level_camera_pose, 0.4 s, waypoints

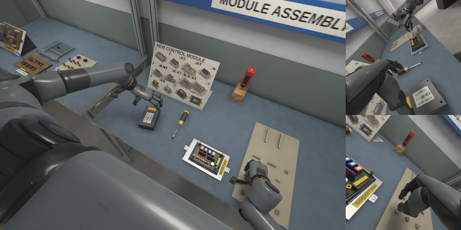R 332 707 168, 7 100 5, 51 -8 86, 1, tips 16 34 124, 25 59 125, 6 43 74, -13 40 67. L -134 639 493, 3 100 3, -98 2 18, 96, tips 17 22 117, 30 -116 118, 6 -116 119, -19 -116 116. Base. Head 29 56. Camera 1650, 0 83 56, 100 0 0
R583677292507600505551492586001t500500500i500500500m500500500r500500500 L467660373503600503402502518096t500500500i500500500m500500500r500500500 B500500500 E500500

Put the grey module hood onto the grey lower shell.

R588679289508600506551491586001i500499500m500500499r500500499 L464675374503600504403502525096t500500499i500501500 E499500
